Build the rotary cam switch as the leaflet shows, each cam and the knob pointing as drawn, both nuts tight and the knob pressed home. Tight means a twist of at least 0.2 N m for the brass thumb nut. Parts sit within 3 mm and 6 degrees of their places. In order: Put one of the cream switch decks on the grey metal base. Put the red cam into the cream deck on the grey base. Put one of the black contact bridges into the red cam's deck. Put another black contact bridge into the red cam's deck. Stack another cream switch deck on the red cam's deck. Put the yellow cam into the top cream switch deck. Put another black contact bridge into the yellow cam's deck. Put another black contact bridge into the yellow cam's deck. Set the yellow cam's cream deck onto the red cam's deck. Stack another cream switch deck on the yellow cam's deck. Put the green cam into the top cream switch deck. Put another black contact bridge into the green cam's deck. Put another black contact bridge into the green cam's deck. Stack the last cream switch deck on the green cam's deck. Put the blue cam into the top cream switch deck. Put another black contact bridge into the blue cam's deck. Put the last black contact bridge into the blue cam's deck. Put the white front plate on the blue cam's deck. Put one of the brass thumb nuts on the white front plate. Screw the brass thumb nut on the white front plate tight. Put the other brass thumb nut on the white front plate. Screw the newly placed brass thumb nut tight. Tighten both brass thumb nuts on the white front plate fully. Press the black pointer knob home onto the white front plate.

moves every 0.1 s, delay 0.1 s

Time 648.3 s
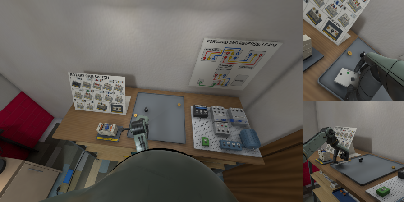C552 R477700345497600491510509599030t522523632i522589632m508554576r487552568e499664239

R500500499500506500500
R500500498500508500500
R500500498500510500500
R500500498500511500500
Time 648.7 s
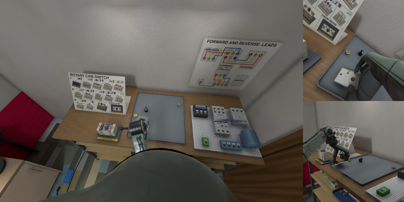C552 R477700345496600491520509597030t522523632i522589632m508554576r487552568e499664239

R501499498500511500500
R501499498500512500500
R500499498499513499500
R500500498499513499500
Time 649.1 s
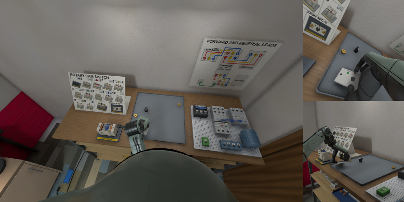C552 R477700343494600492538509592030t522523632i522589632m508554576r487552568e499664240

R501500498500513500500
R501500498500513500500
R500500498500514500500
R500500498500514500500
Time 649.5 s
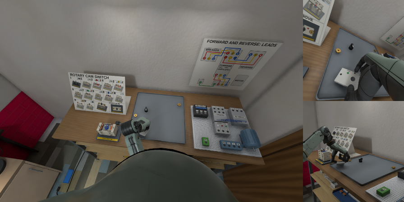C552 R477700342493600494558509581030t522523632i522589632m508554576r487552568e498664243

R500499498500513500500
R500499498499513500500t499507498
R500500498499513500500
R501501498500512499500
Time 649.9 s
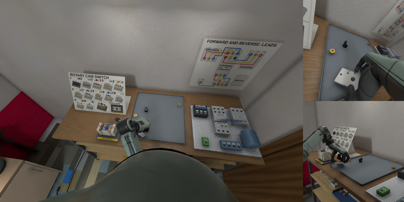C552 R477700341491599495572510569030t522523632i522589632m508554576r487552568e497664245

R501501498500511499500
R500501498499511500500
R500501498499510500500
R500502499500509500500
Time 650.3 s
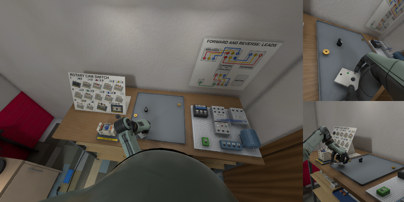C552 R478701341491600496583509555030t521523632i522590632m508554576r487552568e495664248

R500503499500508500500
R500504499
R500504500
R501504500
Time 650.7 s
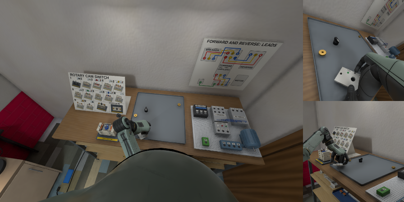C552 R477702340491600497588509547030t521523632i522590632m508554576r487552568e494664250

R501504500
R500503500
R500502500
hold
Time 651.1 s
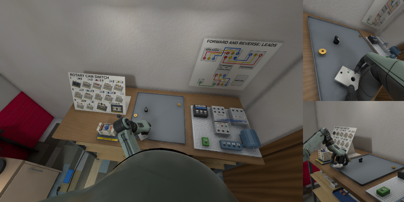C552 R478704340491600497588509547030t521523632i522589632m508554576r487552568e495664250

hold
hold
R500501500
R500502500
R500503500
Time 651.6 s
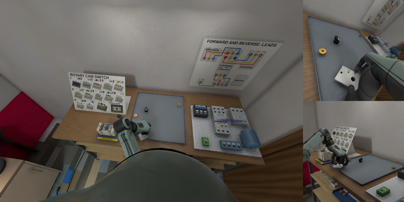C552 R478704340491600497588509547030t521523632i522589632m508554576r487552568e495664250

R500502500
R500502500
Rt500505499i500495499
Rt500502500i500498500
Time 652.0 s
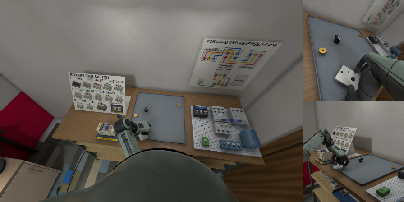C552 R478705340491600497588509547030t521523632i522589632m508554576r487552568e495664249

Rt500500501i500500501
Rt500499502i500501502
Rt499498503
Rt499498503i499502503
Rt498496506i498503506
Rt498498504i498504507
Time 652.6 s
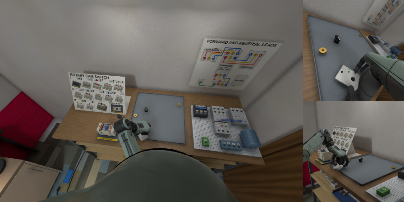C552 R478705340491600497588509547033t520521635i521591635m508554576r487552568e495664249

Rt499499503i499503506
Rt500499501i500501501m500499503r500499503
Rt501497503i500501501m500499507r500498506
R500498500t500495505i500505504m500500507r500497508
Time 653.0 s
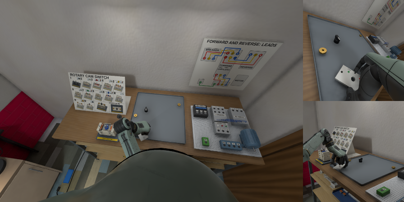C552 R478705340491600497588509547037t519518639i520595642m508553578r487551569e495664249

R500496500t500497502i500503502m500500507r500498508
R499493500499500499500t500496505i500506507m500500507
R499491500498500498500t501498503i500502502r500500503
R499490500497499497500t500498504i500504504r500500502
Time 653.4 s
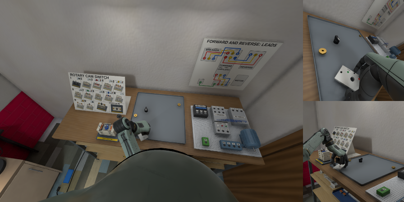C552 R478704340492600497588509547043t519514643i519600646m508553586r487549578e494664250

R498491500497499496500t501499502i500499500m500500501
R499493501497500497500t502496503i500503502
R500495501498500498500t502492502i500505501
Rt499492501i500508501
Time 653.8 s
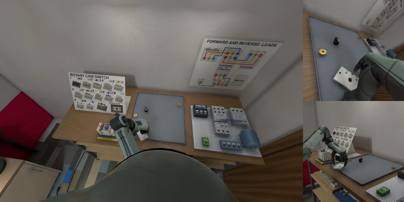C552 R477700340496600493588507548048t520511648i519602649m508553589r487549580e492664254

R500499500499499499500i500505500
hold
R500500500500500500500
hold
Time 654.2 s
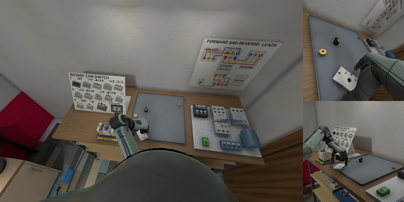C552 R477699340498600491587506548059t519503649i519610650m508553589r487549580e492664255

Rt500498500i502503500m500500505
Rt500493500i505508501m499503525
Rt500488499i507513499m498527549
Rt500487499i508511499m500564553
Rt500491499i507507499m501562534
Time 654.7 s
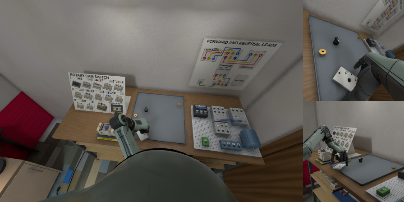C552 R477699340498600491587506548072t519496649i524618651m507556616r487549580e492664254

Rt500495499m502543511
Rm501520500
hold
Rt500502501i500499501m500499500
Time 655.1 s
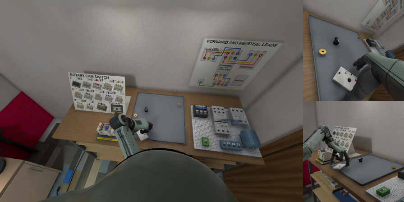C552 R477699340498600491587506548115t519487647i531624650m508620650r487549580e492664254

Rt500505501i500496500
Ri500496500
Rt500503501i500499500m501500500
Rt500508502i500497501m500497500r500500498
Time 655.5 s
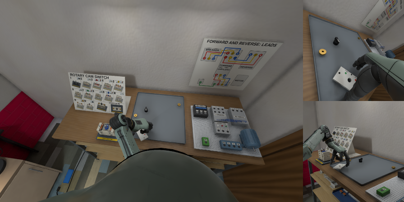C552 R477699340498600491587506548111t519490648i531620650m508620650r487549580e492664254

Rt500501500i500499500m500500499r500499500
Rt500501500i500497500m500499500r500499500
Rt500505501i500495500m500496500r500500498
Rt500501499i500499500m500497500r500500501
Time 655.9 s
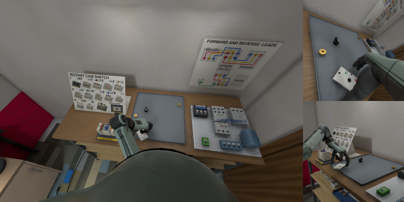C552 R477699340498600491587506548105t519494649i531618650m508619650r487548579e492664254

Rt500502499i500498500m500497500
Rm500499500r500500502
Rt500502501i500497500m500496500r500501500
Rt500510502i500494501m500492500r500500496
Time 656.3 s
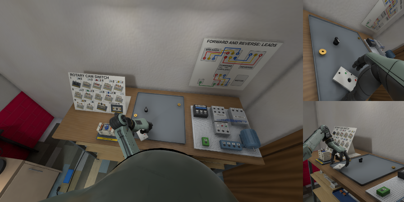C552 R477699340498600491587506548099t519497649i531615650m508616650r487548580e492664254

R500501501t500503500i500498500m500498500r500501500
Rt500502499i500497500m500497500r500500501
R500501501t500502498m500496500
Rt500507499i500496499m500493500
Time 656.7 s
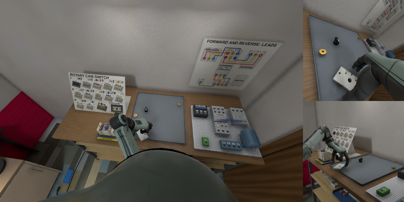C552 R477699340498600491587506548090t520502649i530611650m508611650r487549579e492664255

R501502500t500509500i500494500
R501502500t500504500i500491500m500495500
R501502500t500505500i500495500m500495500
R500502501i500496500m500495500
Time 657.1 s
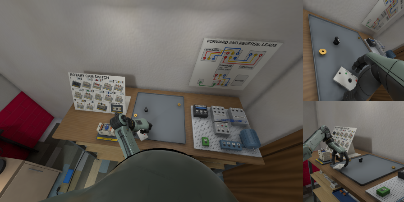C552 R478700340498600491587506548075t520510649i530604650m508604650r487549580e492664254

Rt500504500i500496500m500496500
R500500500t500503500i500498500r500500499
Rt500509500i500495500m500495499r500500497
Rt500501500i500499500m500499500r500499500
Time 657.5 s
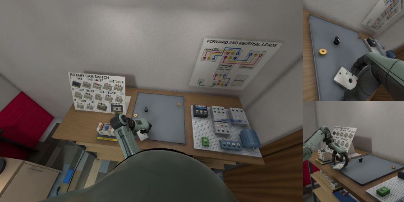C552 R478701341498600491587506548066t520514649i530599650m508598650r487549580e492664254

Rr500500501
hold
hold
R500502499502500500500
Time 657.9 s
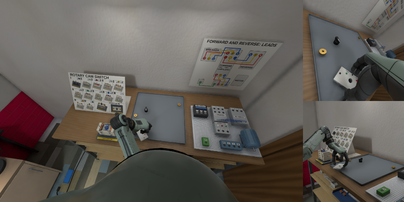C552 R478701341498600491587506548063t520516649i530598650m508597650r487548580e492664254

R500504499504500500500
R500505498504500500500
R500506498504500501500
R500505499503500501500
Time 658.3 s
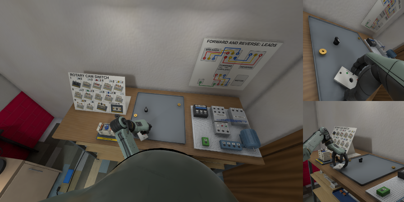C552 R478702340498600496587504548063t520515649i530598650m508597650r487548580e493664252

R500504500502500500500
hold
hold
hold
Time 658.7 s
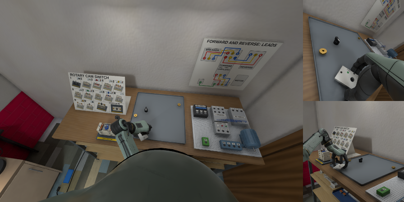C552 R478704340497600499587503548060t520517649i530597650m508596650r487549579e494664250

hold
Rt500505500i500498500m500497500r500500499
Rt500501500i500499500m500498500r500499500
R500501500t500503500i500498500r500499500
Rt500508499i500496499m500496499r500500498
R500500500t500502500i500497500m500497500r500501500
Rt500501500i500499500m500499500
Rt500507499i500497500m500496499r500500499
Rt501515498i500493499m500493498r500500496
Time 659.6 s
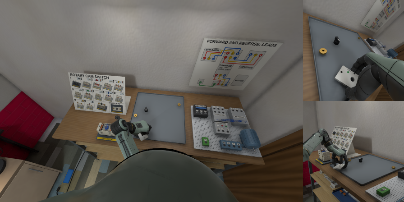C552 R478704340497600499587503548055t520520648i530594650m508594650r487549579e494664250

Rt501517497i500492499m500492498
Rt501517497i499491499m500490498r500500496
Rr500500497
Rr500500497
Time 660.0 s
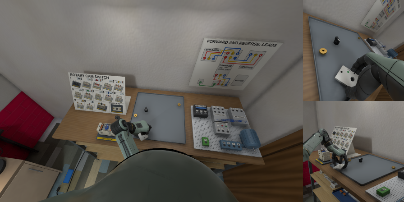C552 R478704340497600499587503548051t520523648i531593650m508593649r487549574e494664250

Rr500501497
hold
Rr500501497
hold
